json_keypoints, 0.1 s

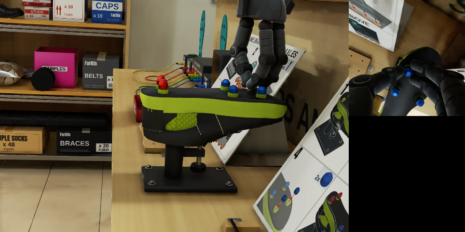R 752 -110 211, 0 0 -100, 39 -92 0, 10, tips 0 -17 177, 15 16 178, -15 16 178. Base. Camera 473 -968 359, 14 96 -26, 99 -13 7
{"arm": {"points": [751.4, -111.0, 330.6, 745.8, -96.7, 210.7, 757.6, -124.3, 210.6], "thumb": [0.0, -16.8, 177.1], "index": [15.2, 15.7, 178.2], "middle": [-15.2, 15.7, 178.2]}, "base": [0.0, 0.0, 0.000]}

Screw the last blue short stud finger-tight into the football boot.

{"arm": {"points": [751.5, -111.2, 330.5, 749.2, -100.2, 210.6, 754.4, -121.0, 210.5], "thumb": [0.0, -13.0, 177.0], "index": [15.2, 10.8, 178.2], "middle": [-15.2, 10.9, 178.2]}}
